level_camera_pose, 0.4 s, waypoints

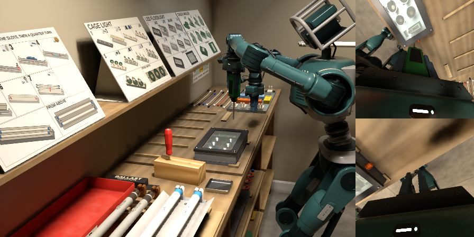R 368 538 1933, -1 100 0, 63 1 78, 17. L 242 394 1793, -2 100 0, -47 -1 88, 42. Base. Camera 675, -1 29 96, 100 2 0
R592634733499600500563501578017 L560598698498600500453499588042 B500500500

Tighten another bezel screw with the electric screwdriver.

R592635733499600500563501578017 L574605694499600500456500590032
